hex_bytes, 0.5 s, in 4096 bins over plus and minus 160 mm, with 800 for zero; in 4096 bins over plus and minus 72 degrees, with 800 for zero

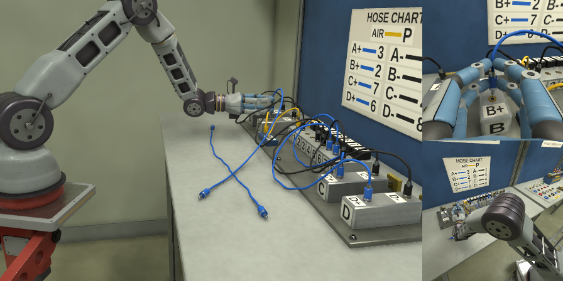R 196 287 1253, 100 2 -2, -2 -2 -100, 0, tips 18 -8 148, 18 8 148, -18 12 147, -18 -12 147. Base. Camera 402, 0 32 95, 100 0 0

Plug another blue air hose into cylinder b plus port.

7797EF7F7800800800FFF800800800800800800800800800800800800800800800
